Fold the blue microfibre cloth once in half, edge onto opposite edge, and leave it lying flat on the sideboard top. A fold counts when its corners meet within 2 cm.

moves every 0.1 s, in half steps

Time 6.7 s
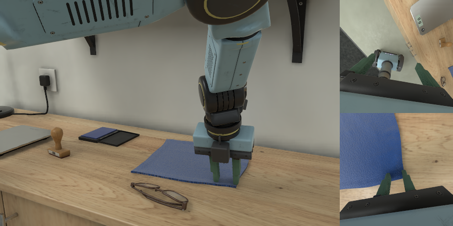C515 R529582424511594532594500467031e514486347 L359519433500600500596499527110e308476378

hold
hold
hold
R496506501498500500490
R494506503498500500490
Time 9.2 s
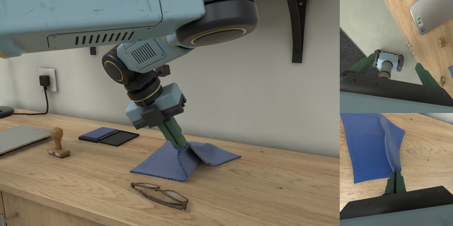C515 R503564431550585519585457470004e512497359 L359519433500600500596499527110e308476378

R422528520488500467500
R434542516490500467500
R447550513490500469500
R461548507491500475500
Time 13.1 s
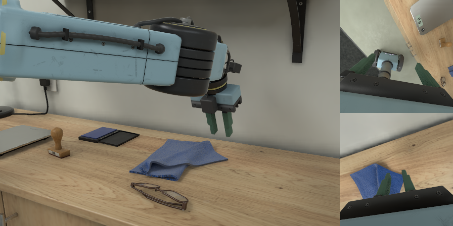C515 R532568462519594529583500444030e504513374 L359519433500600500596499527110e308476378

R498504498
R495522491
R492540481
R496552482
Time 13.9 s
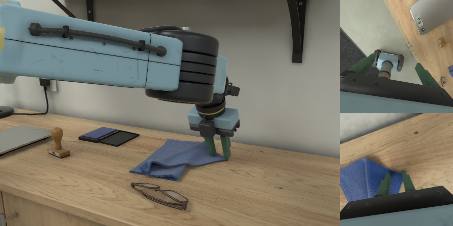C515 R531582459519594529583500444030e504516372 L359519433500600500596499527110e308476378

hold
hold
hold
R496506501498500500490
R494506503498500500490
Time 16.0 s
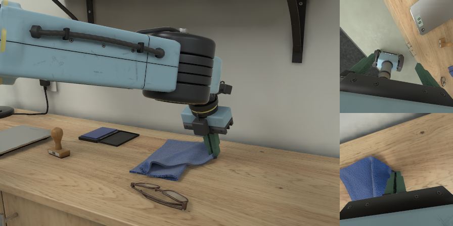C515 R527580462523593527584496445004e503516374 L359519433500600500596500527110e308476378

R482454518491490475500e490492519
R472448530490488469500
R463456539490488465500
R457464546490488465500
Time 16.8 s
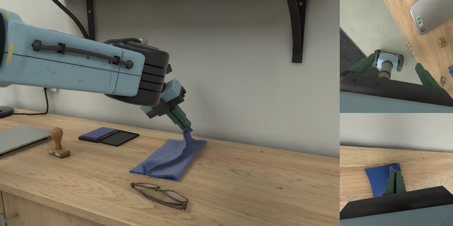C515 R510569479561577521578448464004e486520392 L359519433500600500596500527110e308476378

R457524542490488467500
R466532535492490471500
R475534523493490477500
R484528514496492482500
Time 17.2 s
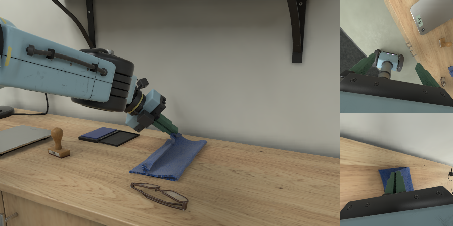C515 R503576486574564521568431474004e471525401 L359519433500600500596499527110e308476378

R493516507497496490500
R498506502
hold
hold
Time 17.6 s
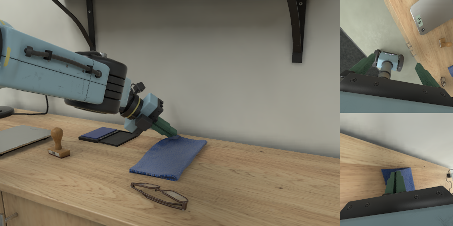C515 R503577486575563521566429475004e468526402 L359519433500600500596499527110e308476378

hold
hold
R501500510
R502500516500500500517
R498498512
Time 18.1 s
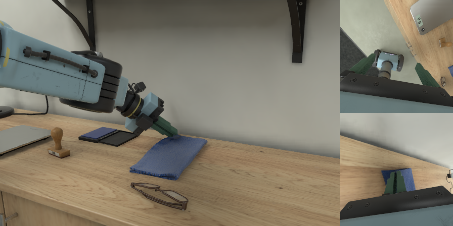C515 R503578488575563521566430475011e465526404 L359519433500600500596499527110e308476378

R495492507500500500519
R487480506
R478466505500500502515
R477442495502500512500
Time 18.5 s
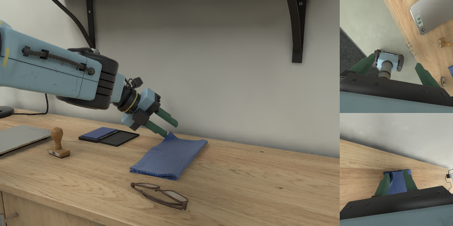C515 R500573489574563521567430475044e464524405 L359519433500600500596499527110e308476378

R481422476505502524516
R478422452506502531500e595466458
R469436433504502532516e592470448
R465454418502502532500
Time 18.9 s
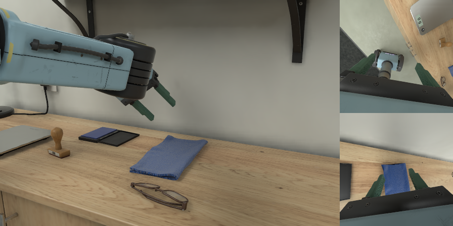C515 R496559482563574524578443472066e483517396 L359519433500600500596499527110e308476378

R464470410502504532516
R466480406502504532500
R464486404502502532500
R466492409502502530500
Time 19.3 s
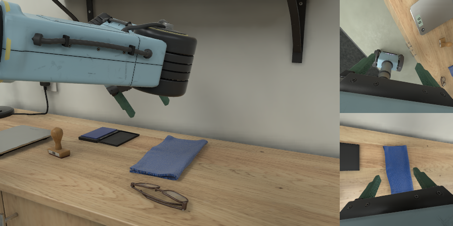C515 R488552463545586525588463470089e499513382 L359519433500600500596499527110e308477378

R469496417502504528500
R476500435501504524500
R482502450500502518500
R491502473
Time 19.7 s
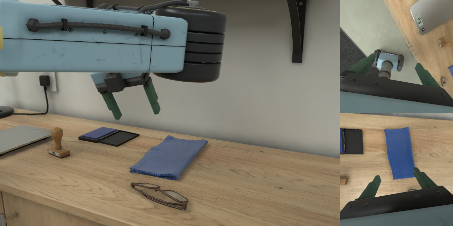C515 R482551447529592527593480468089e507507370 L359519432500600500596499527110e308477378

hold
R500500500
R500500500
hold
hold
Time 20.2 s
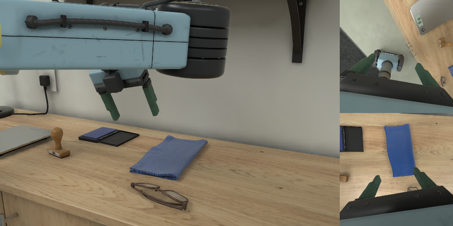C515 R481551445527593527593482468089e508506369 L359519433500600500596499527110e308476378

hold
R498500502
hold
hold
hold
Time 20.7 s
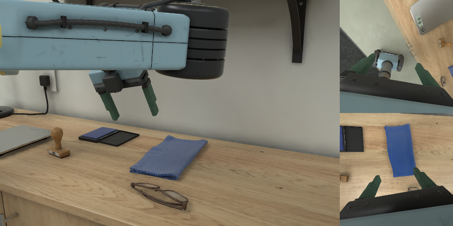C515 R481551445527593527593482468089e507506369 L359519433500600500596499527110e308476378

hold
hold
hold
hold
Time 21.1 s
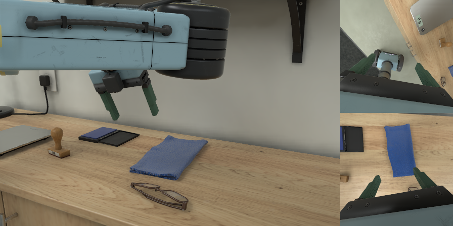C515 R481551445527593527593482468089e507506369 L359519433500600500596499527110e308476378

hold
hold
hold
hold
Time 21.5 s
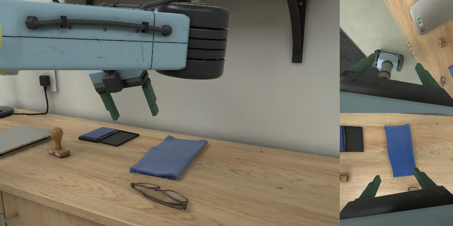C515 R481551445527593527593482468089e507506369 L359519433500600500596499527110e308476378

done
